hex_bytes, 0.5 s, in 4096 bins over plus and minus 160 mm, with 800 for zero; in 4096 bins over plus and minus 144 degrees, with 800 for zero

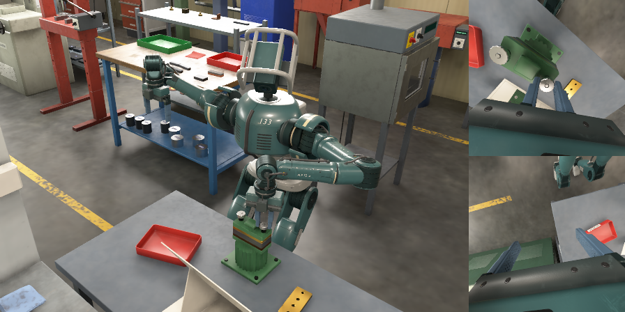R -300 702 1554, 0 100 0, 76 0 -65, 110. L 98 868 1081, 1 100 1, 95 0 -31, 28. Base. Camera 1867, 0 50 87, 100 0 0

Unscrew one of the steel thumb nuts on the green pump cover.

8008008008008008000008037FC7FE7FE7FF480FF7800800800
